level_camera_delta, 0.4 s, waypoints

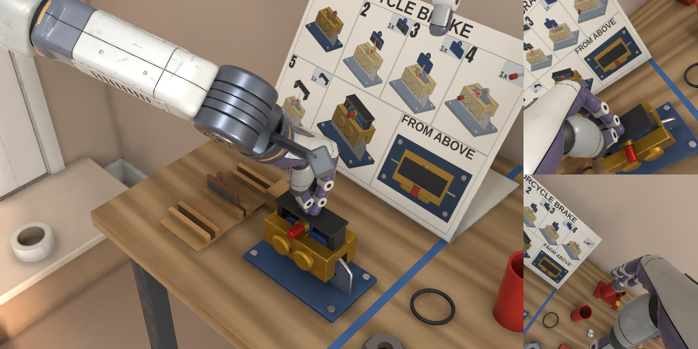R 176 234 501, 0 100 0, 68 0 74, 96, tips 15 -12 123, 21 106 124, 4 106 125, -13 107 122, -28 104 102. L 50 563 597, 0 100 -1, -70 0 -71, 0, tips 14 -47 123, 23 -48 124, 5 -47 124, -10 -40 61, -21 -40 55. Camera 1554, -1 65 76, 100 2 0

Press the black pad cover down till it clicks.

R501501502500500500500 L499509504500500501500t506472484i496514493m500513492r500499496l500500497
